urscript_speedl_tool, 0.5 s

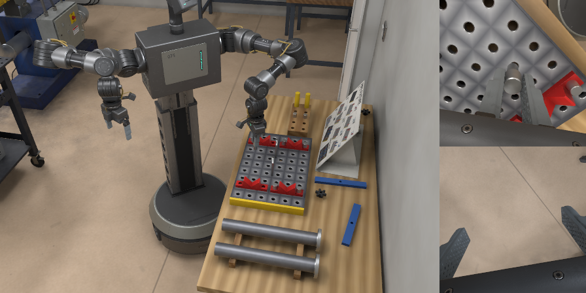R -445 1067 1400, 0 100 0, 76 0 -65, 110. L 121 1247 1527, 0 100 1, -29 -1 96, 20. Base. Camera 2238, -2 64 77, 100 3 0

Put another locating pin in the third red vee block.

speedl(in_tool([0.000, 0.000, 0.000, 0.00, 0.00, 0.00]), a=5) # right
rq_move(0) # right
speedl(in_tool([0.152, -0.183, 0.027, 0.01, 0.00, 0.65]), a=5) # left
rq_move(255) # left
set_base([0.000, 0.000, 0.000])
